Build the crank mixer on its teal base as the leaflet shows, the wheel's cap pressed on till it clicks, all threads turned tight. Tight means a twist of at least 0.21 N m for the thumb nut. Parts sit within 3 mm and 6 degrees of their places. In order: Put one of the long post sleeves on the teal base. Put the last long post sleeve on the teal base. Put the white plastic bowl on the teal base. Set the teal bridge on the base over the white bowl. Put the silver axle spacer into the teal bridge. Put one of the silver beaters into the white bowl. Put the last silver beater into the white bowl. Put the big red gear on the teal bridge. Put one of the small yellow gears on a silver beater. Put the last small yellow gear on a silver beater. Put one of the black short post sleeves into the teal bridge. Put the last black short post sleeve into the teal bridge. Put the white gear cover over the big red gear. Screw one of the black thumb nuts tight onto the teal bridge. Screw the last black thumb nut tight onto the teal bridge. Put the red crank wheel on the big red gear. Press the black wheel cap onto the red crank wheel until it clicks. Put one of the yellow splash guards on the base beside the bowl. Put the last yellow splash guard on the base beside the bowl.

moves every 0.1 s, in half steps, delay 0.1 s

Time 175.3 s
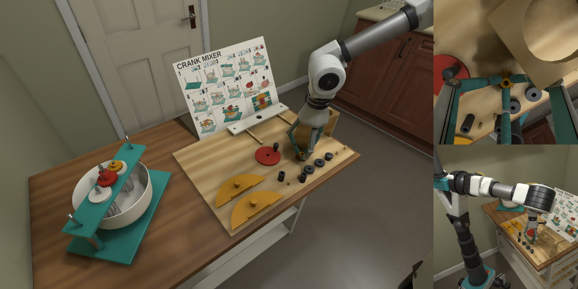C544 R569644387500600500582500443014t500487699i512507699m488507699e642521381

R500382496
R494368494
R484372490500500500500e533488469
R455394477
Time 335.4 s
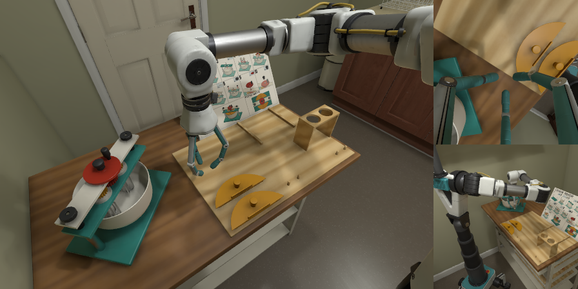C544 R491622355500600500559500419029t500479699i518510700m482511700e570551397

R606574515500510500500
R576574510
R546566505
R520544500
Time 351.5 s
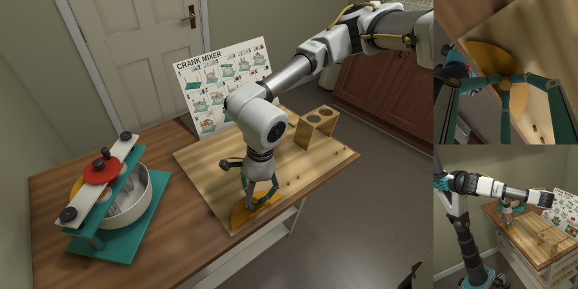C544 R522647342500600500546500589014t500486700i511506700m489506699e587551398

Rm512492495
R500484498t500509497
R498462498500502500500
R490430498500510500500
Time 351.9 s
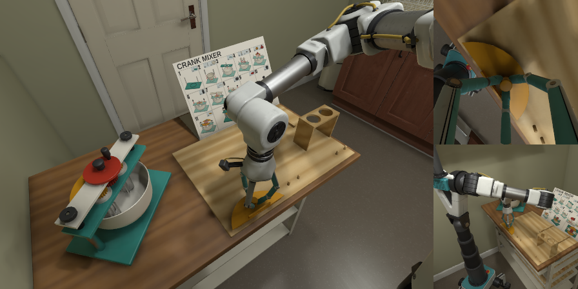C544 R522646342500600500546500589011t500488699i510506699m489506699e587550398

R476404497500522500500
R452392497500542500500
R428396496500562500500
R410408498500580500500
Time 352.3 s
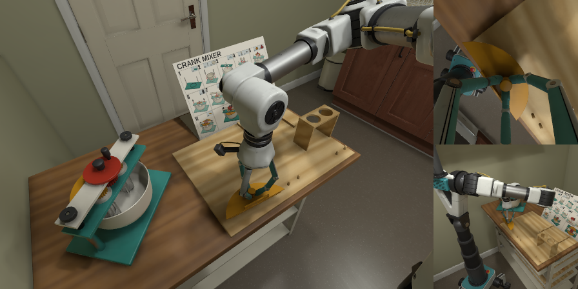C544 R519633342500600500556500583011t500488699i510506699m489506699e585547399

R400420496500588498500e416494494
R396426498500592498500
R394430497502592500500
R396432498502594500500
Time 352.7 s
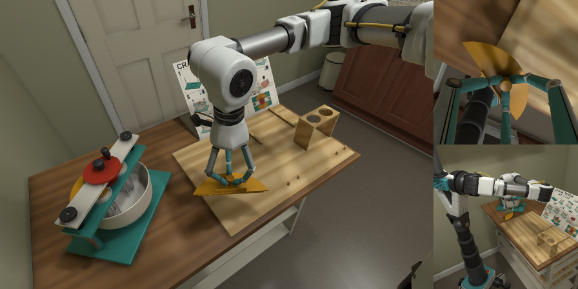C544 R503619342500600500588500548011t500488699i510506699m489506699e571546398

R396432496502594502500
R396432498500594502500
R396430498500594502500
R396430498500594500500
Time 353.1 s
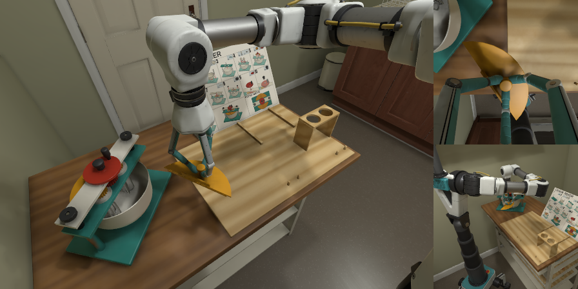C544 R485608343500600500600500496011t500488699i510506699m489506699e556545395

R396430498502594500500
R396432496502592500500e417454468
R396432494502592502500e425442470
R398440490502592502500
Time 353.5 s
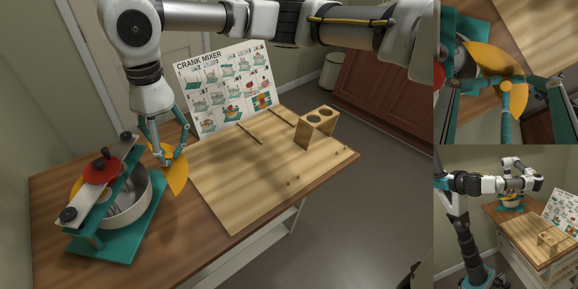C544 R468597343501600500584499445011t500488699i510506699m489506699e541542389

R398452482502590502500
R409478476500578500500
R429506476500560502500
R458544481500538502500
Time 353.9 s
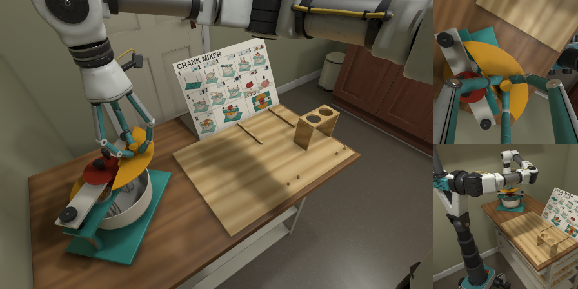C544 R451589342501600500546500411011t500488699i510506699m489506699e527534382

R482582488
R492604494
R494608498
R490596500
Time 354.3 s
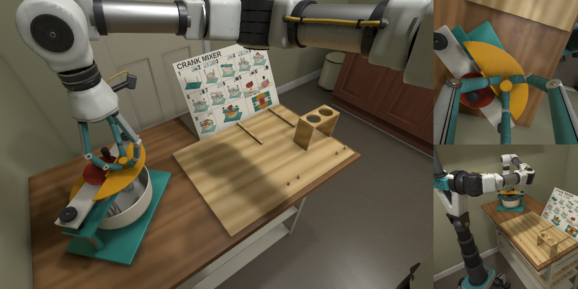C544 R445600340501600500530500405011t500488699i510506699m489506699e524539379

R486578500
R488554500
R492528500
hold
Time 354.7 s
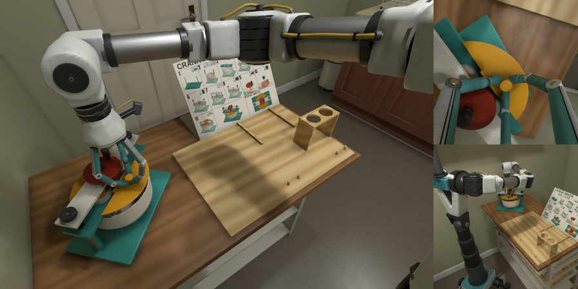C544 R443615340500600500531500405011t500488699i510506699m489506699e523546377

hold
hold
R502498496
R500502496500500498500
R498506498498500498500
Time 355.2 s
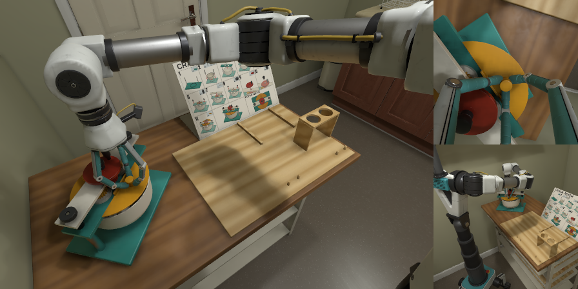C544 R442616340500600500531500405011t500488699i510506699m489506699e523546377

R496510498496500496500
R496512500496500496500
R498512498
R500512498
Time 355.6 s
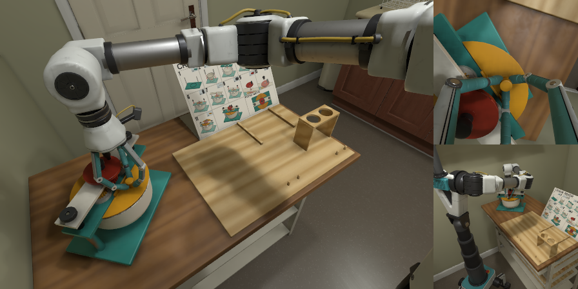C544 R442618340502600498531497405011t500488699i510506699m489506699e523547376

R502508498
R502506498500500500500t500507498i490493496m510495496
Rt500503500i496497499m504498499
Rt500499500i501500500m499500500
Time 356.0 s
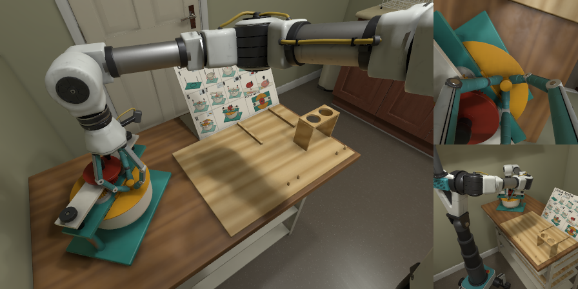C544 R442620341503600497531497405011t500488699i510506699m489506699e523548376

R502498496t500499500i501501500m499500500
Rt500498500i501501500m498501500
Rt500498500i502501500m498501500
Rt500495500i505503500m496503500
Rt500494500i506503500m495503500
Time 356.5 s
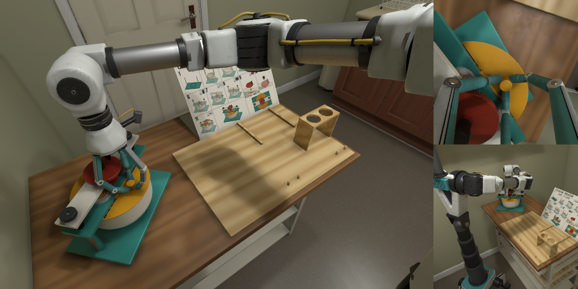C544 R442620340503600497531497405019t500484699i513508699m486508699e523548376

hold
hold
Rt500499500
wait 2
R502474498
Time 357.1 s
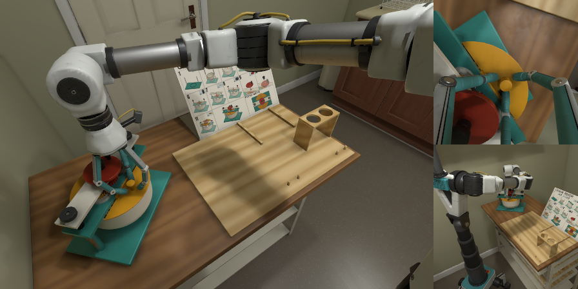C544 R442620340503600497531497405029t500479699i518511699m482510699e523548376

R500448498
R500412496
R500388496
R502372496
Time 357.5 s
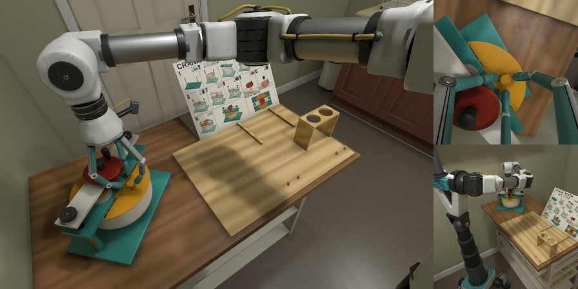C544 R442612340502600497531497405029t500479699i518511699m482510699e522545376

R504366496
R518368494
R536374487t500497500i503502500m497502500e510422518
R562390483t500491500i508504500m492505500e533414533
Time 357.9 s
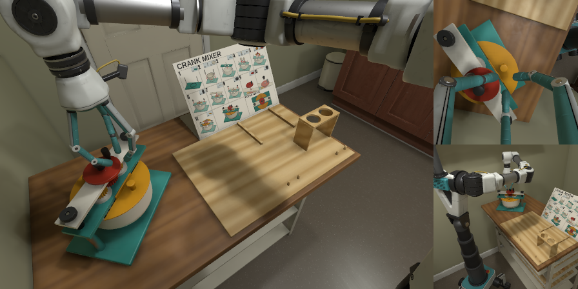C544 R443590340502600497531497405029t500479699i518511699m482510699e521536377

R581410478t500486500i512507500m488507500
R583434478t500484500i515508500m485508500
R570456480t500483500i515509500m484509500
R542474487t500483500i516509500m484509500
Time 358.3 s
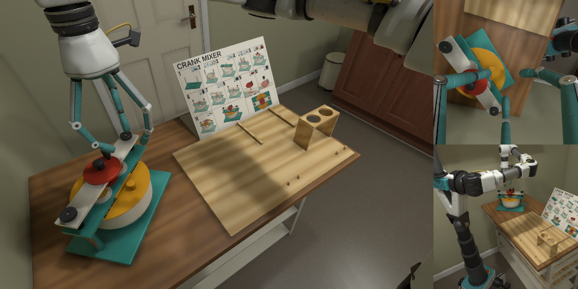C544 R455576337502600498531497405062t500462699i532518700m468518699e527524383

Rt500484500i514508500m486508500
hold
hold
hold
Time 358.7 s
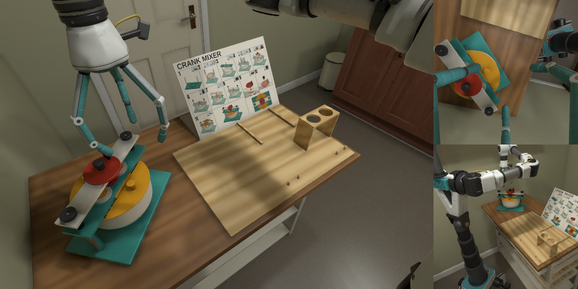C544 R459574336502600497531497405098t500444699i548527700m452527699e529523384

hold
Re508472504
hold
hold
hold
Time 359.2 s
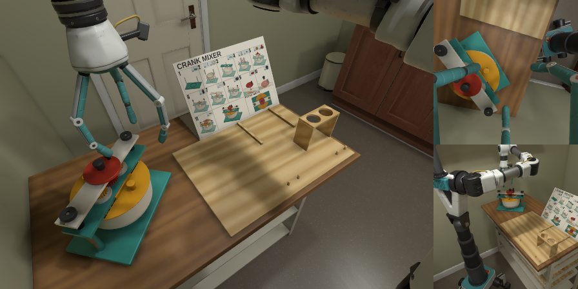C544 R459574336503600497531497405099t500444699i548528700m452528699e530520384

hold
hold
hold
hold
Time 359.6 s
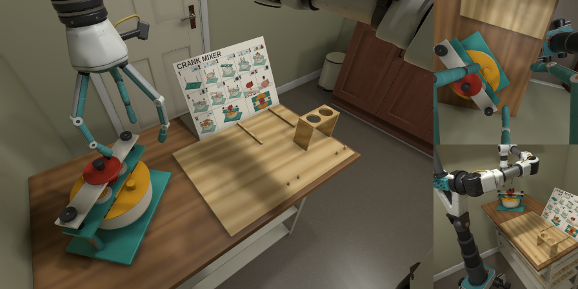C544 R459574336503600497531497405099t500444699i548528700m452528699e530519384

hold
hold
hold
hold
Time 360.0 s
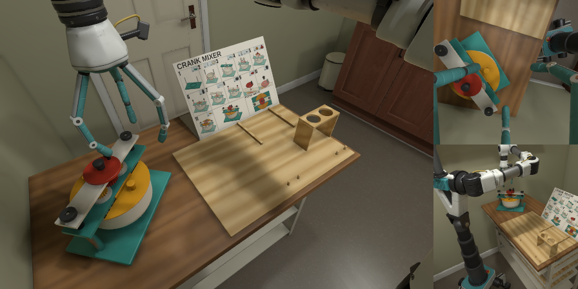C544 R459574336503600497531497405099t500444699i548528700m452528699e530519385

done
